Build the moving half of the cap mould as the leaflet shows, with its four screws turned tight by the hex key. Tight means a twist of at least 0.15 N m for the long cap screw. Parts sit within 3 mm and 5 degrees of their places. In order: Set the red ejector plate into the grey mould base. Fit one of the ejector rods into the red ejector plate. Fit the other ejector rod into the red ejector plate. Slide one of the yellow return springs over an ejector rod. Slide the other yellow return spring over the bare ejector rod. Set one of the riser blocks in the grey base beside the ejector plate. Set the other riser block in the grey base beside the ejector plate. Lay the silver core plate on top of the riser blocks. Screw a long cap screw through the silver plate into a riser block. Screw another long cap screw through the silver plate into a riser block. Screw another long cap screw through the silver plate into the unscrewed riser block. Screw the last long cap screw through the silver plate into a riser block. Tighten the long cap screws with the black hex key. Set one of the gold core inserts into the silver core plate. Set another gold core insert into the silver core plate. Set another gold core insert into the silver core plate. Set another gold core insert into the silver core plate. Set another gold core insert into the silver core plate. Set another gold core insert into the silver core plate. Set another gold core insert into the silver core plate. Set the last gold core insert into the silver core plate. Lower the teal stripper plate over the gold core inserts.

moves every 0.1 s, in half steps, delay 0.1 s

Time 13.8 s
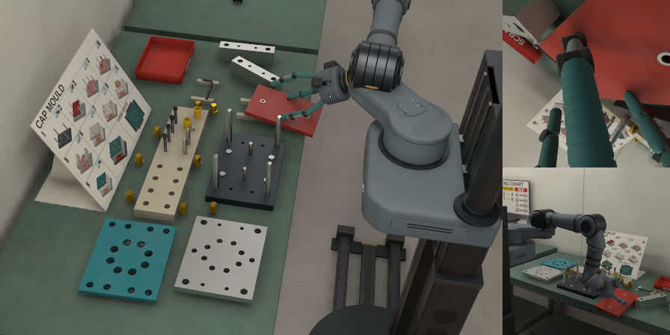C544 R533812645419553526551585484100e593714627

R501478499
hold
R500496500
hold
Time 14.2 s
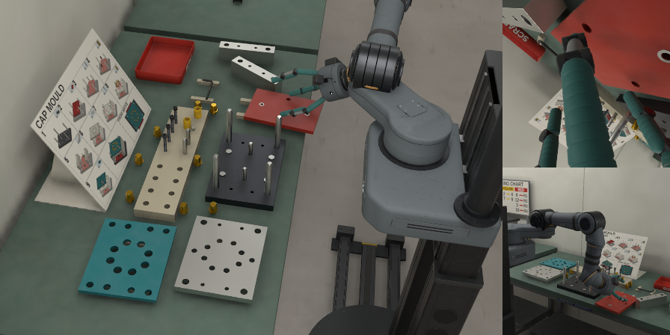C544 R533809644419553526550585484100e593711626

hold
R501492499
R508484497499498501460
R530486495502498507460
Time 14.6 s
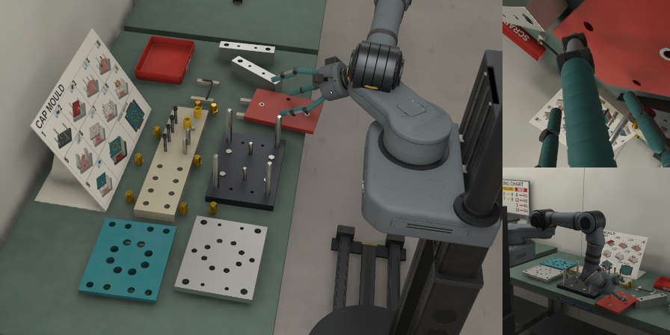C544 R533807644419553526550585484100e593711626

R554494493505498513460
R573500490505500518460
R585504489505500521460
R587508486505500521460
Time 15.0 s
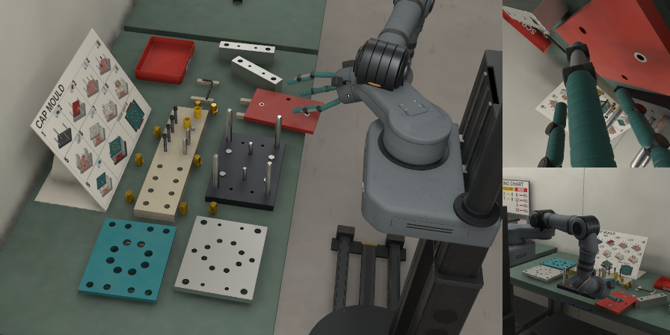C544 R548806642413542527540591487071e612717624

R587510486506500520467
R585516486506500522500
R576526487506500525500
R556544490508500527500
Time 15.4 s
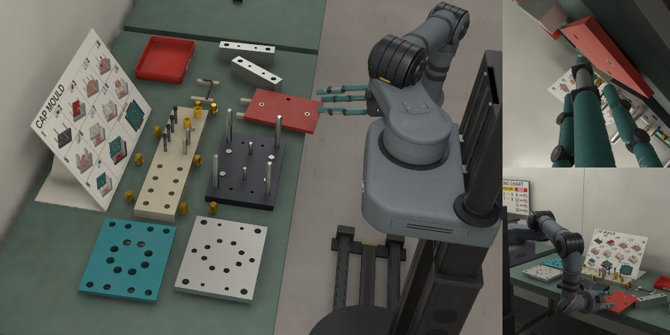C544 R566810639407525528523597492038e633734617

R534556493509500528500
R513558495508500527500
R500550497506502522500
R492534500505502513500
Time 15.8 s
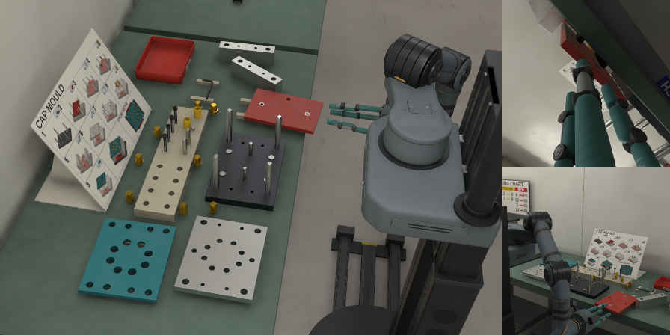C544 R571821638404503528503600498038e633762608

R487520505503502506500
R490508507
R496504504500502500500
hold
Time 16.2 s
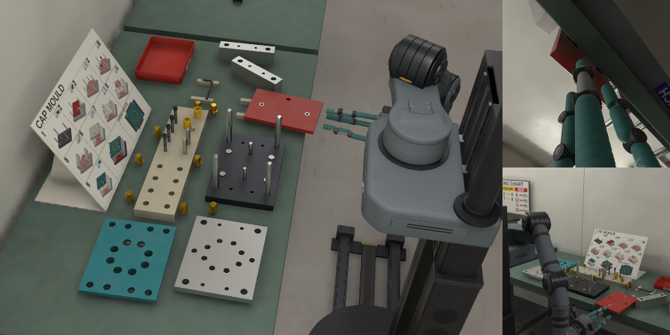C544 R569824639404500529500600500038e630767605

R500500500500502500500
hold
hold
R493502504
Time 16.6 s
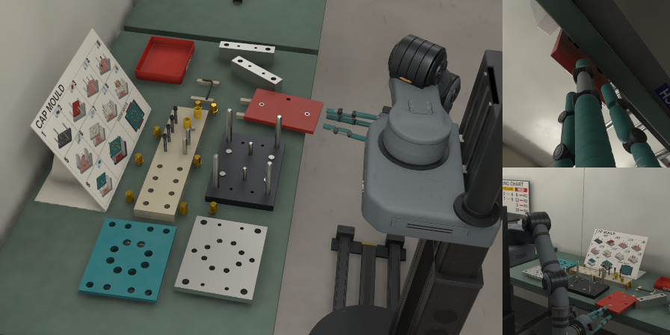C544 R569824639404500529500600500038e630767605

R486502509
R476500511
R472500512
R469500512
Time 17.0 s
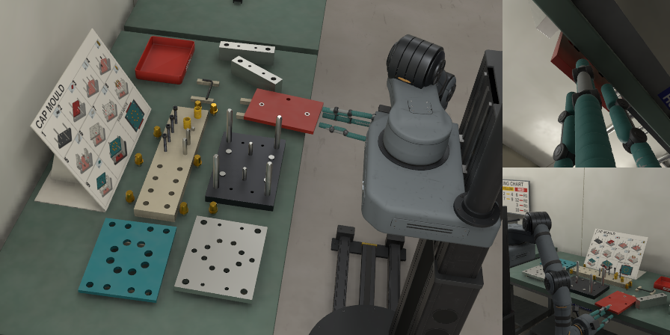C544 R564824641404500529500600500038e626767607

R471502511
R473500508
R478500506500500500488
R486498503
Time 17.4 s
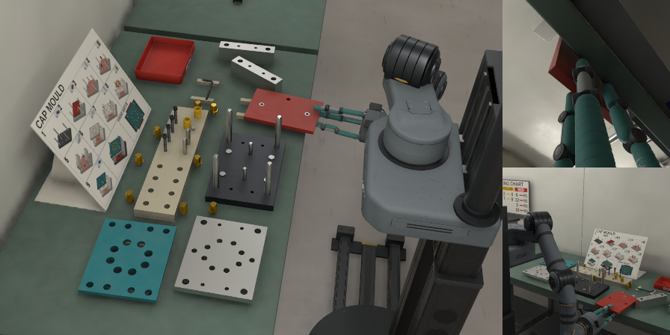C544 R559824643404500529500600500037e621767609

hold
R501498501
hold
R500498500500500500474
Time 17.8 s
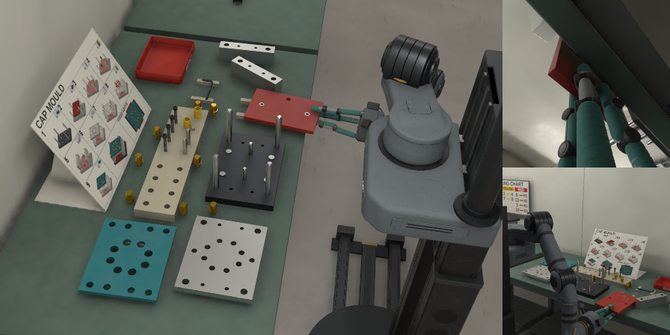C544 R558824643404500529500600500026e621767609

hold
R500500500
hold
hold
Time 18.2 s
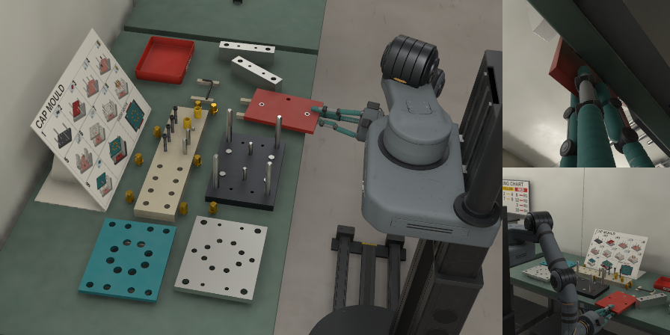C544 R558824643404500529500600500021e621767609

hold
R500498500
R500490500501500501500
R500478500500500503500
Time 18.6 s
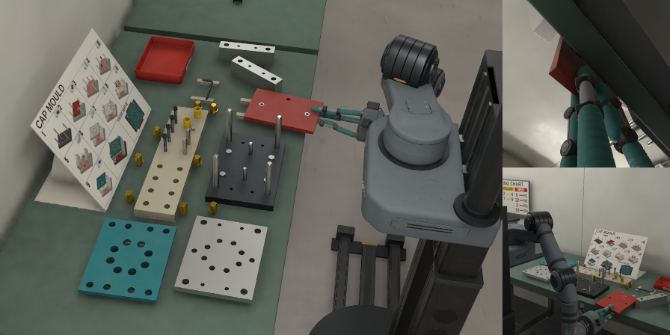C544 R558823643404501529501600500020e621766610

R501466501500500506500
R500462500502498510500
R499464499502498513500
R499474499
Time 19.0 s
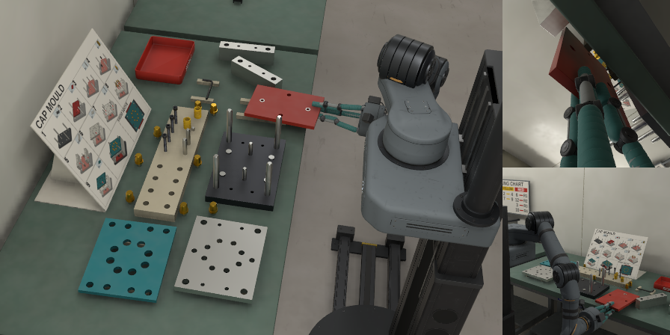C544 R558817643404500528500600500020e623760613

hold
R500492497
R500492497502500510500
R500494497503500511500
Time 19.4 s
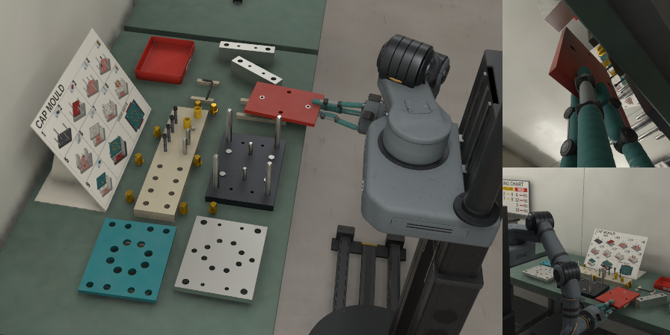C544 R558816643404499529499600500020e623759614

R499494499502500510500
hold
R500492500500502508500
hold
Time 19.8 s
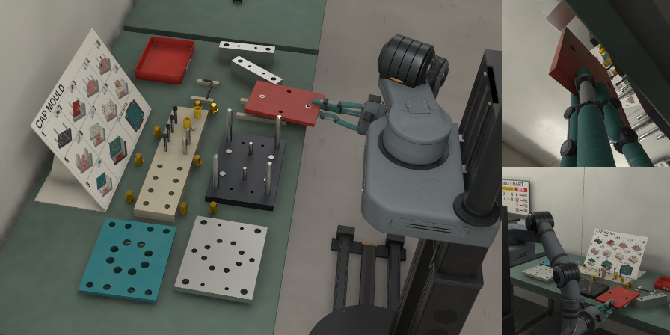C544 R558816644404498529498600501020e623761613

hold
R500486500
R500478500
R501462499
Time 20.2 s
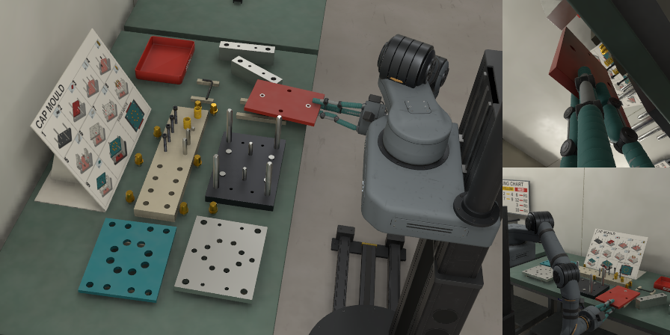C544 R558815644404497529497600501020e623759614

R500448497
R500434500
R499422499e515430531
R497416492
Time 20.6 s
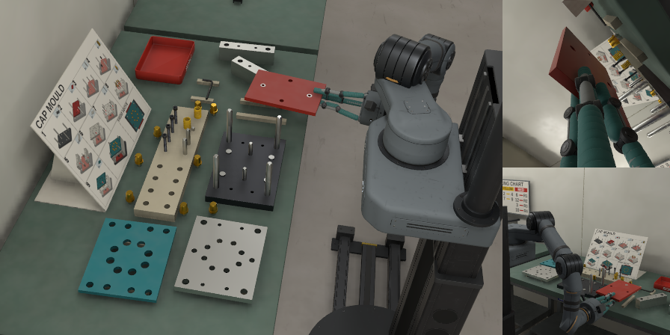C544 R558803644405499530499600500020e626745619

R495418482
R485432461503494511500
R474450443502494510500
R467468427500492508500
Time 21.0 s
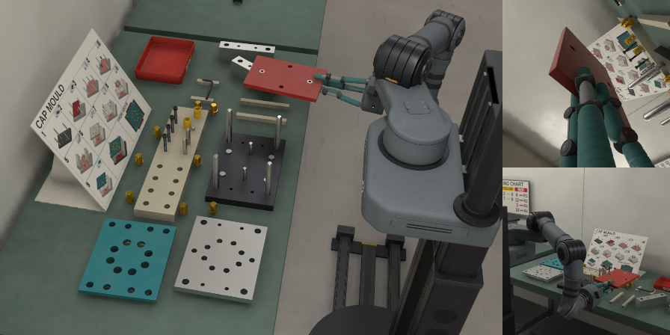C544 R554789636404498528498600501020e629733621

R465484420
R462492418500492508500
R462494418
R462496415502492507500
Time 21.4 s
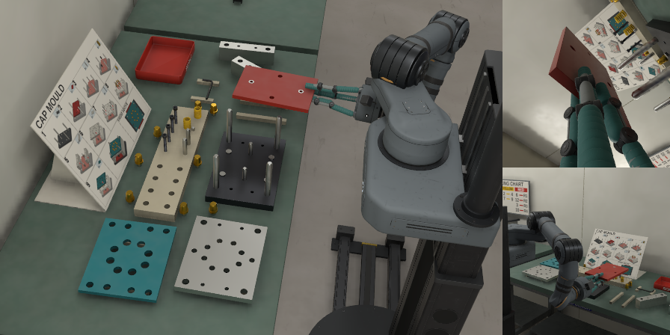C544 R546787619403498525498600500020e631735618

R464496416502494507500
R464494416500492508500
R464494416499492507500
R462498415499492507500
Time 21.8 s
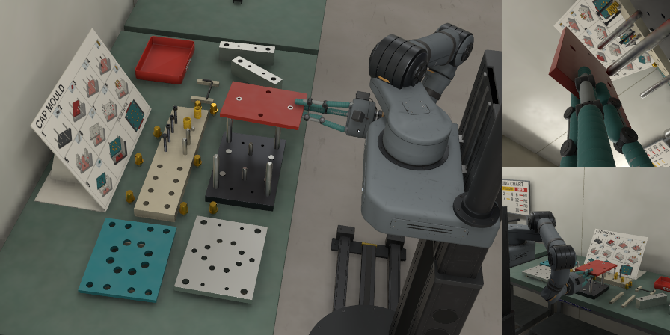C544 R538788602402499521499600500020e634742612

R464502419500494508500
R470516427500494508500
R474532440
R482548461499496507500
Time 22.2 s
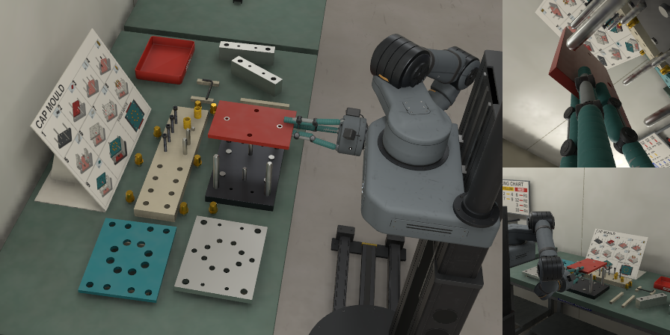C544 R531792587402498518499600500020e638755602

R491554480
R497554489
R498546496
R500530497
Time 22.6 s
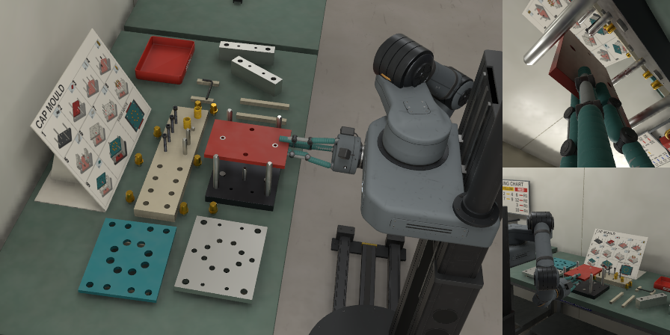C544 R530804585401498517498600500020e635764598

R500516497
R500504497
hold
R500494500
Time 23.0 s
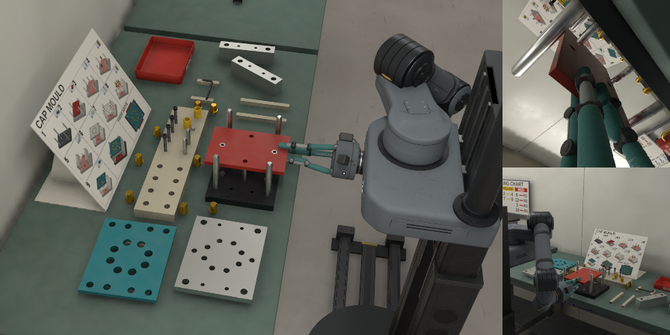C544 R530807585401499517499600500020e634766597

hold
hold
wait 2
R501492499
R501490499
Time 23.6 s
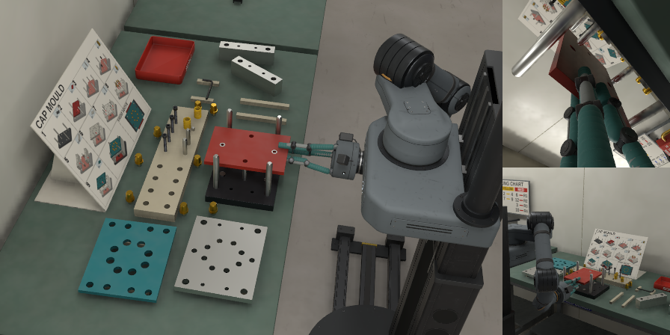C544 R530807585401499517499600500020e634765597

hold
hold
hold
R500500497
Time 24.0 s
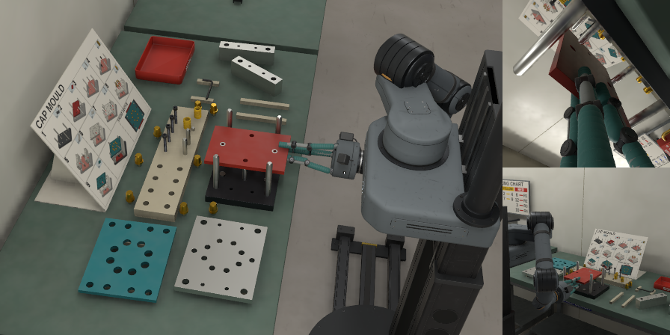C544 R530807585401499517499600500020e634765597

R500506497502500507500
R500508497
R500510497
R500510497
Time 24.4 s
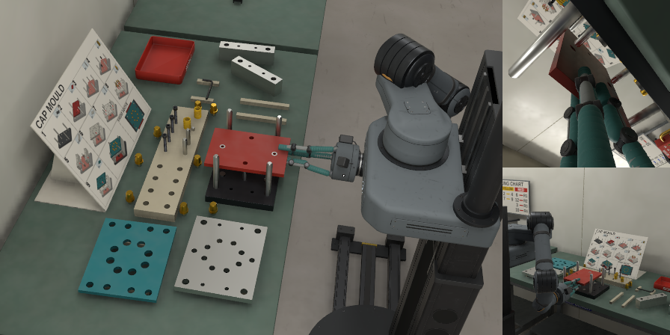C544 R530810585401498517498600501020e633767596

R500508500500500508500
R500510500
R500514500
R500516497
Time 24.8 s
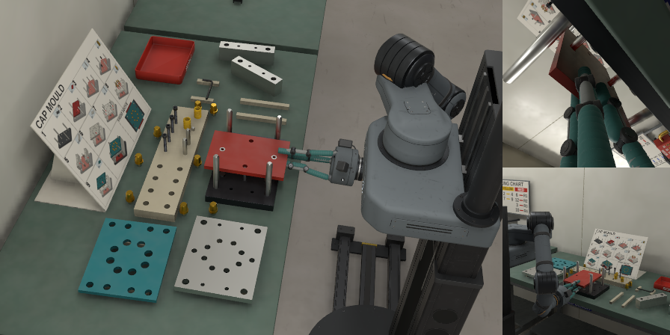C544 R530813585401497517497600501020e631769595

R501510499
R501506499
R501504499
hold
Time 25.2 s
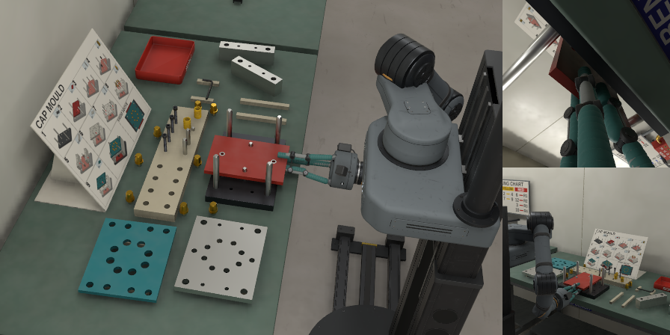C544 R530817585401498517498600501020e630771593

hold
hold
R501494499500500500510
R501492499500500500509
R500494497
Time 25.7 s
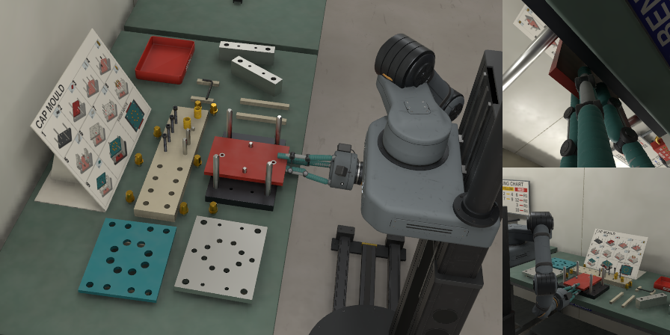C544 R530816585402500518500600500025e631770594

R500496494
R507498496500498503500
R514498494500498500500
R521500492500498500503
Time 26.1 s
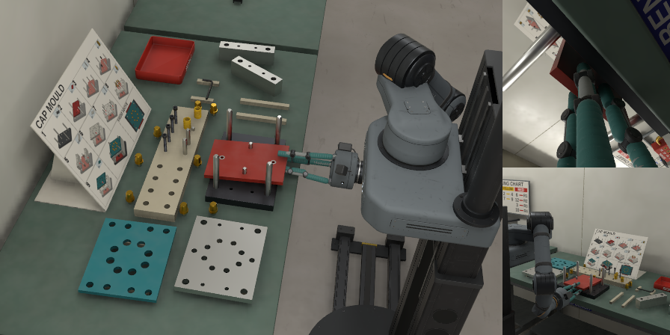C544 R531816585401499517499600500029e633770593

R525502494500500500500
R520510497
R510516498500498500500
R510516498
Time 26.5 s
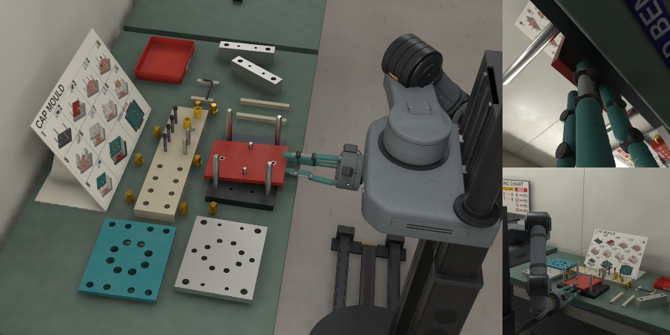C544 R534817583402499517499600500033e636772590

R520510497e517504497
R532496495500500497500e541492492
R537484496498500490500e558472489
R527464501498502479500e569444500
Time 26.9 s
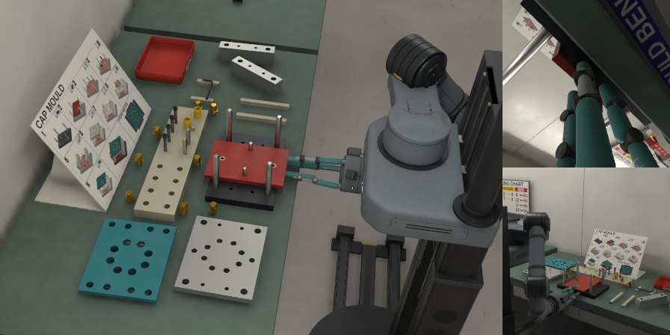C544 R539818582401501517501600500032e644770588

R511446503496500469500e558416511
R504432501495498465500e544388503
R504430498493498466500e521370487
R503440497495500473500e502382486
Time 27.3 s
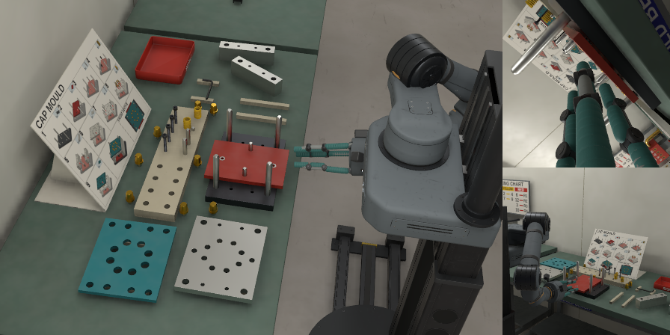C544 R542806583405525517525597496032e654747587

R500456497497500483500e484408496
R501468501498500487500
R503472506497500486500
R500468503497500483500
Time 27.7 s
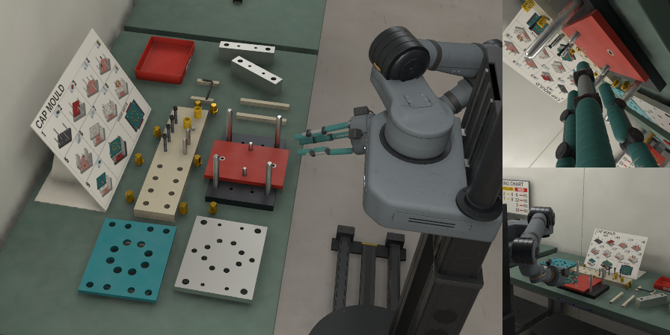C544 R543797582409539516539592493032e649727587

R496462499495500479500
R493462499496500475500e291290459
R484466496496498472500e262300448
R477456495493498466500e262318440
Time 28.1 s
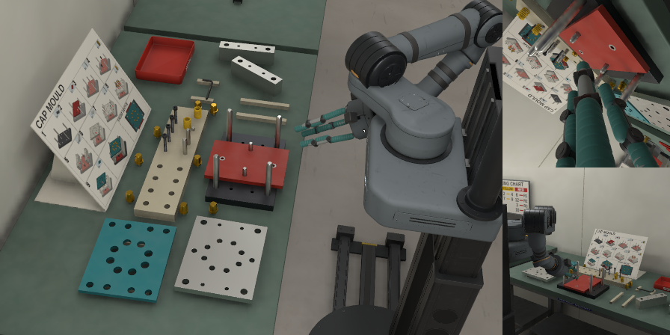C544 R542792583417555514554584490032e620696585

R472454498495500462500e286344438
R470474505496500463500e332396442
R473490508495500465500e359428449
R472488509495500465500e371436444
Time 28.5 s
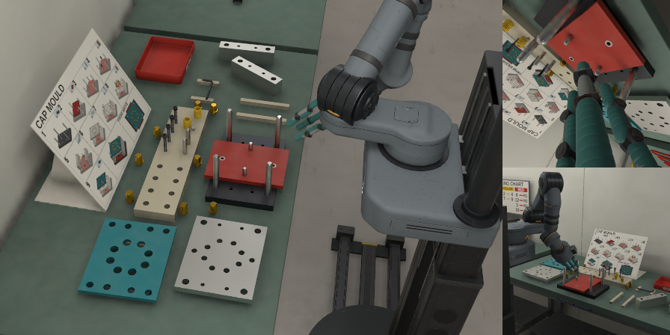C544 R537786583436576510575565487032e580669573

R470486505495500465500e387448445
R470486502495500465500e398452448
R472486504495500465500e410460456
R473488502495500465500
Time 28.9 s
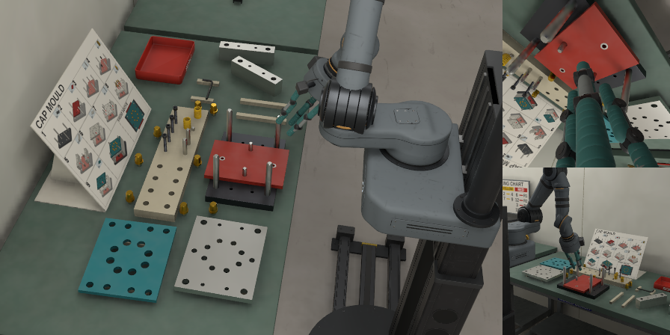C544 R531783584459591506590542485032e557658563

R477490501495502468500e436474480
R482492502496502475500e454484487
R484490502497500477500e465490497
R486490500495502479500e470490499
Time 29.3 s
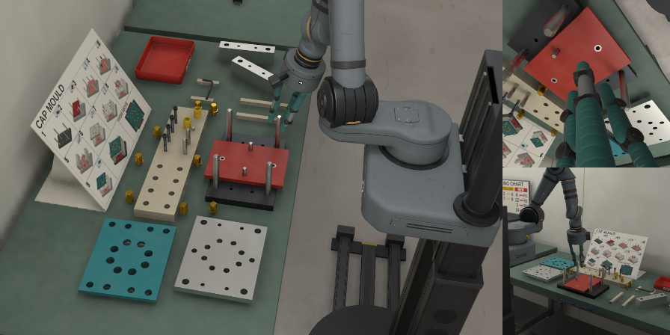C544 R527781584480598503597520484032e546654561

R486490503495502479500e473494499
R484490502497500477500e470500499
R483482503499502480496
R479470505500504489500
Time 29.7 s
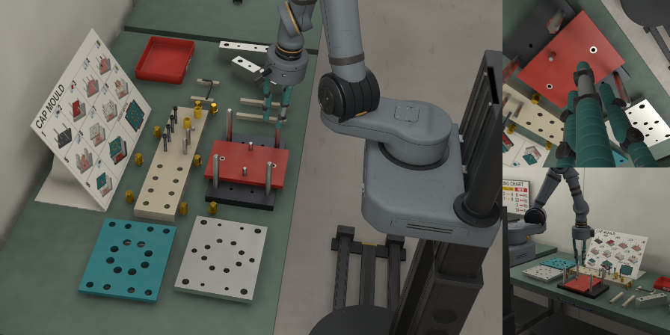C544 R523779585496600500599504484032e540653560

R458472507500506494500
R428490509500510497500
R403506510499512499500
R391512513500514500500
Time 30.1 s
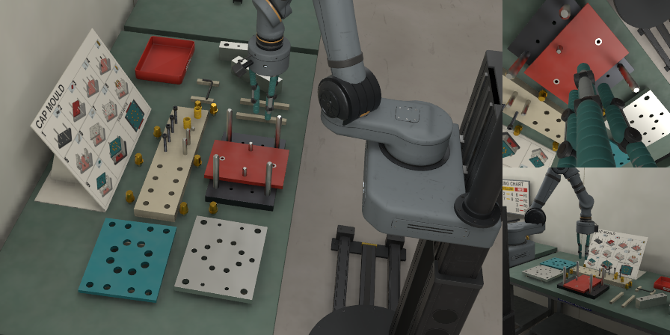C544 R512774587500600500598500478028e532656559

R390512514501514501500
R391510513500514503500
R393512511500512503500
R393516514500512503500
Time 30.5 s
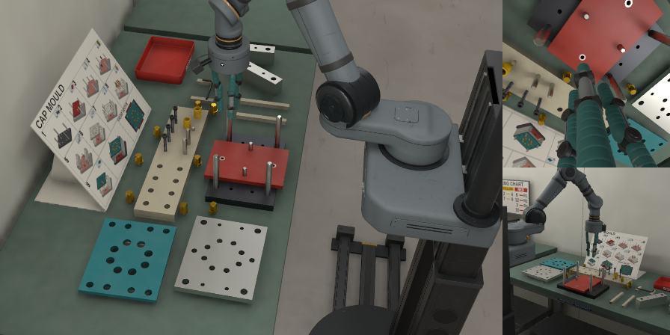C544 R488777590501600500595499468028e518666562

R400528513502512504500
R415544511502512504500
R439558509500508503500
R463568507500504503500
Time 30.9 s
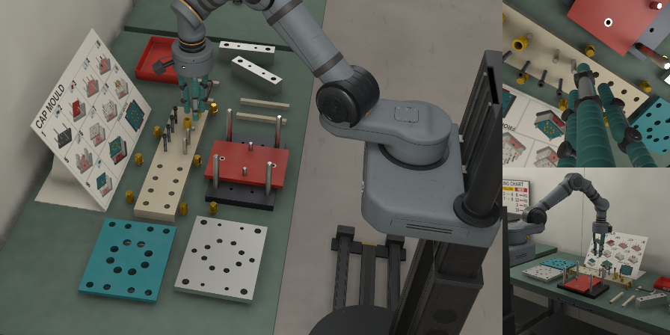C544 R468784593501600500592499460028e506679565

R482564505502502504500
R493548502
R499528501
hold
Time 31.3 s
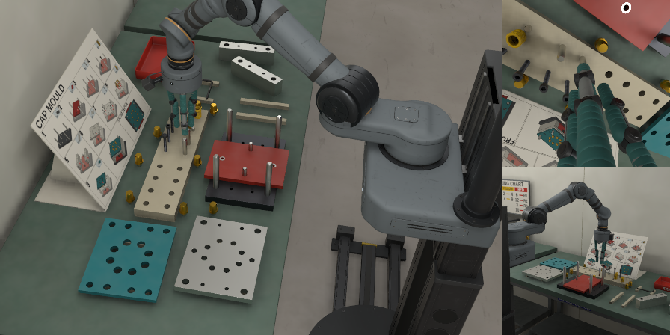C544 R464796593500600500591500459028e502686567

hold
hold
hold
hold
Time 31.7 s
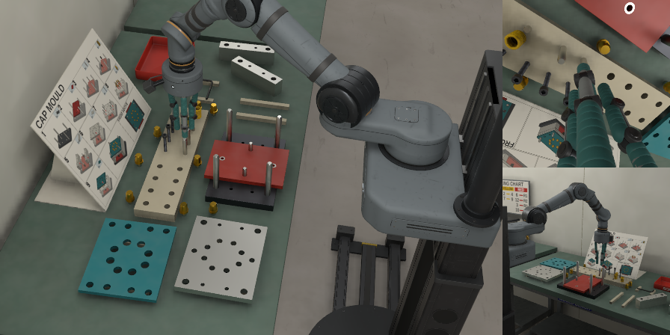C544 R465796594499600500591501459028e502686567

R500502500
R499504501
hold
hold
hold
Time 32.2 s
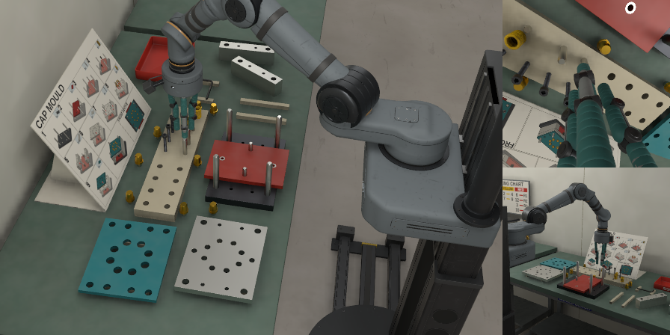C544 R464797594499600500591501459028e502686567

R501508499
R501520499
R501532499
R499540499
R499544499
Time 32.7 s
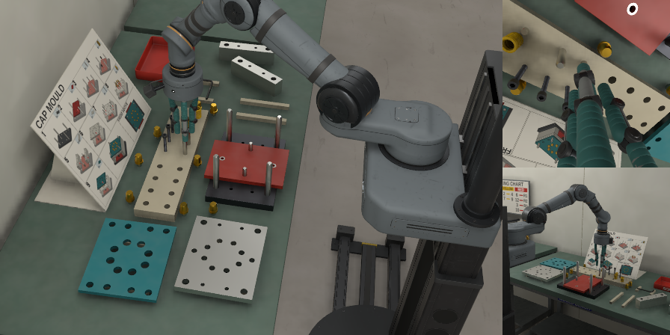C544 R465802594500600500591500459028e500690568

R500540500501500499500
R500532500
R500524500500500500500
hold
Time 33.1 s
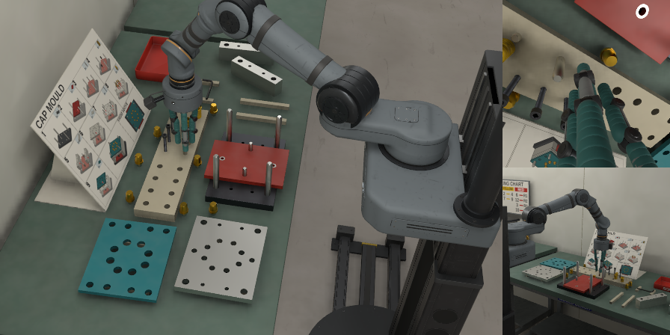C544 R465810593501600500591500459028e498696569

hold
R500500500
R500500500500500500472
R500500500
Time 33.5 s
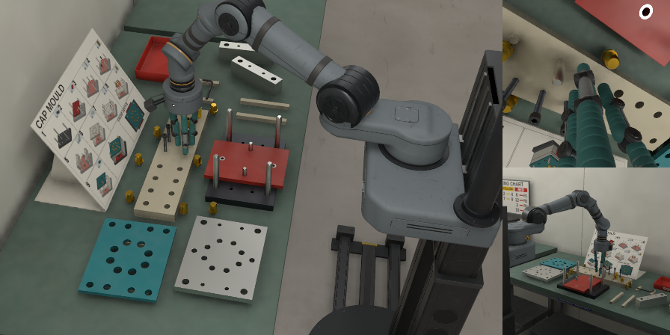C544 R465811593500600500591500459028e498696569

hold
hold
hold
hold
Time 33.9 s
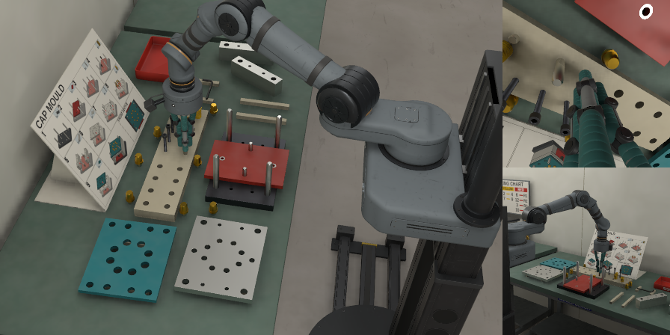C544 R465811594500600500591500459011e498696569

hold
hold
R500498500
R500486500
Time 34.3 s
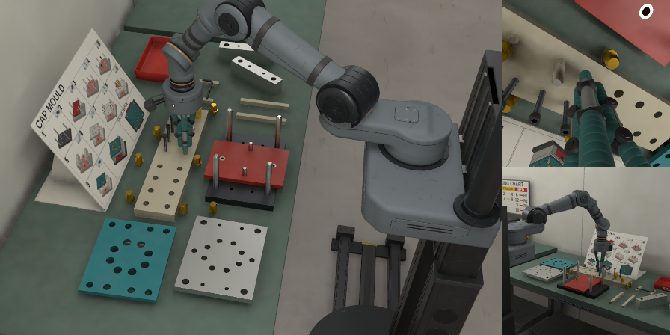C544 R464811594500600500591500459010e499696569

R503468500
R514448497
R529440492
R562454484
